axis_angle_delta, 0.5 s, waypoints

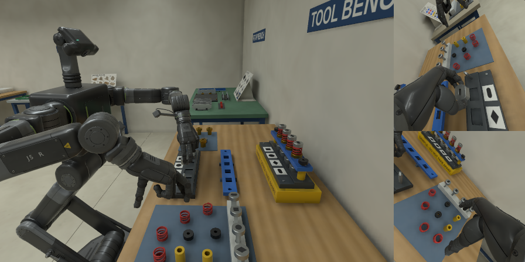R 457 -424 1021, 0 0 -100, 96 29 0, 96, tips 15 -12 123, 23 106 124, 6 106 125, -10 40 66, -21 39 60. L 467 -91 963, -1 1 -100, -37 93 1, 33, tips 15 -23 124, 24 -71 125, 5 -71 125, -10 -43 56, -22 -42 51. Base. Camera 591 -853 1359, -9 93 -35, 100 8 -4

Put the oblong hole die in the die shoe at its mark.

right position: 0.0 0.1 0.1; rotation: -0.49 -0.86 0.17 0.1; thumb: 0.0 0.0 0.0; index: 0.0 0.0 0.0; ring: 0.0 0.0 0.1; little: 0.0 0.0 0.0
left position: 0.2 -1.2 -6.5; rotation: -0.70 -0.70 0.14 0.4; gripper: 1.9; thumb: 0.3 -3.3 -1.1; index: -0.3 1.7 -0.5; middle: 0.0 1.6 -0.6; ring: 0.0 0.0 0.0; little: 0.0 0.0 0.0
base: 0.0 0.0 0.0
